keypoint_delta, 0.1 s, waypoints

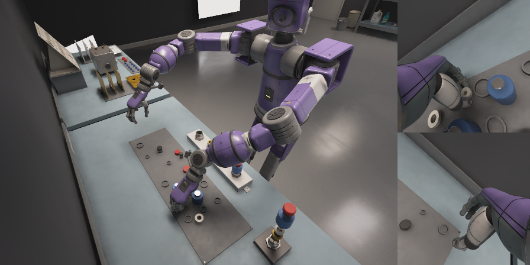R -297 627 851, 1 100 1, -73 1 -69, 50, tips 15 14 124, 24 80 126, 7 79 125, -10 40 66. L -82 769 465, 0 100 0, 72 0 69, 18, tips 16 -31 124, 23 -65 125, 7 -62 125, -10 -41 64. Base. Camera 789, -1 65 76, 100 2 0

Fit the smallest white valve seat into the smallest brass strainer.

R500500499505500505499501498t500500500i500500500r500500499 L500500500489500489511500510t500490497i500504499m500505498r500500497 B499500500
